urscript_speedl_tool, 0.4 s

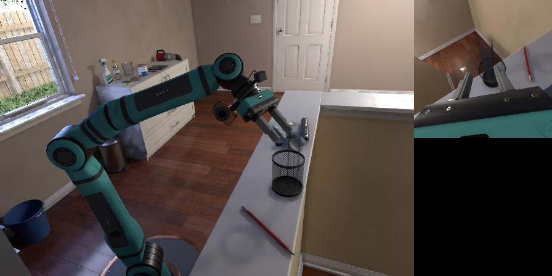R 160 334 620, 52 62 -58, -73 -3 -68, 50. Camera 1605, -5 47 88, 99 11 0

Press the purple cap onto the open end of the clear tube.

speedl(in_tool([-0.127, -0.137, -0.043, 0.40, -0.32, -0.45]), a=5)
rq_move(133)
